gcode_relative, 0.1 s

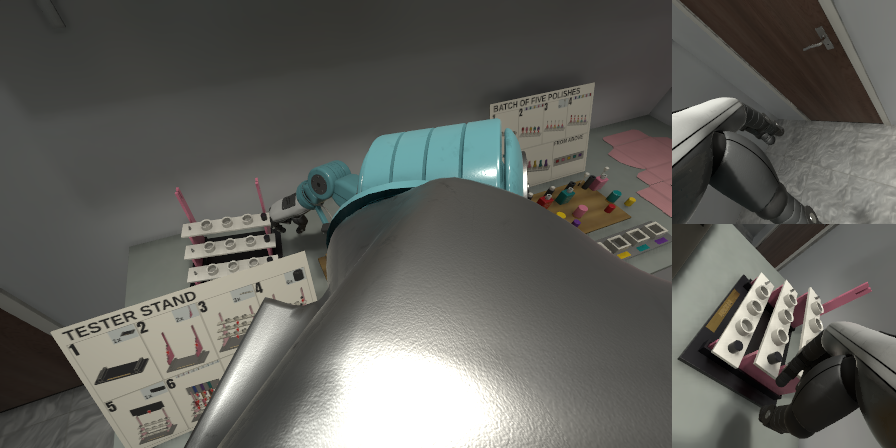R 319 -512 138, 6 -20 -98, 96 28 0, 14, tips 15 26 124, 15 67 126, 7 43 74. L 443 235 552, 0 0 -100, -100 0 0, 96, tips 15 12 123, 21 -106 124, 4 -106 125. Base. Head -71 50. Camera 47 -73 749, 21 -61 -76, -95 -32 0

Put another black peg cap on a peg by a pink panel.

T1 G91 G1 X-5.7 Y-5.4 Z0.1 A0.3 B0.1 C-4.0 S14.1
